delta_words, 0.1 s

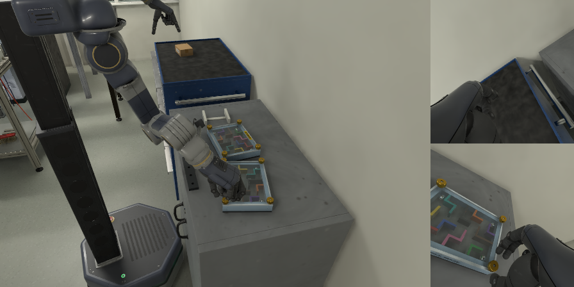R 28 573 530, 0 100 0, 99 0 -17, 32, tips 15 24 124, 24 70 126, 6 70 125, -10 40 66, -21 39 60. L -221 341 1309, 0 100 0, -94 0 -33, 71, tips 15 12 123, 15 -104 124, 6 -44 74, -10 -41 66, -21 -39 60. Base. Camera 643, 0 60 80, 100 0 0

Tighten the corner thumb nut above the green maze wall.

R down 10 close 2t500501500i500499500m500499500r500500500l500500500 L right 0 close 1t500500501i500498500m500500500r501500500l500500500 B500500500
